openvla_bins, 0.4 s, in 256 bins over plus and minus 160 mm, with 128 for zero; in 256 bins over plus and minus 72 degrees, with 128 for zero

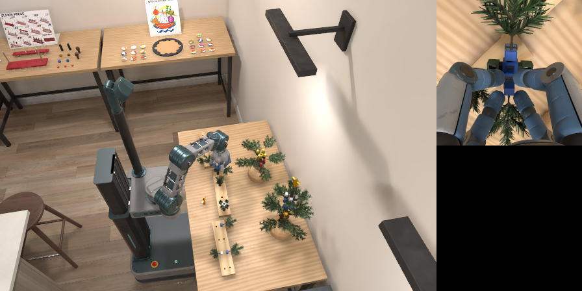R 12 126 1894, 0 64 77, 98 -14 11, 23, tips 0 -21 157, 20 0 157, 0 22 158, -22 0 157. Base. Camera 1665, -1 -63 -77

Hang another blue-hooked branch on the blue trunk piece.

128 119 107 128 127 127 36 128 128 128 128 128 128 128 128 128 128 128 129 128 128 128
